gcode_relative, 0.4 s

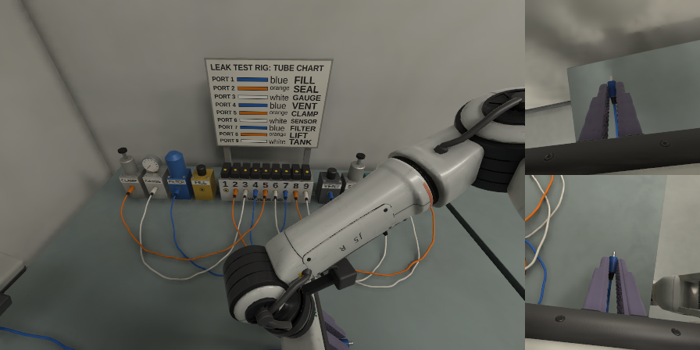R 281 -130 59, 2 -54 -84, -100 -3 0, 11. L 310 507 57, 6 54 -84, 99 -11 0, 11. Base. Head 0 38. Camera 156 0 520, 79 0 -62, 0 -100 0

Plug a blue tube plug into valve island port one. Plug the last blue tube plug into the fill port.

T1 G91 G1 X74.7 Y28.2 Z38.8 A0.0 B-0.9 C12.8 S0.1
T2 G91 G1 X70.9 Y-19.8 Z38.3 A0.1 B0.1 C-12.4 S0.0
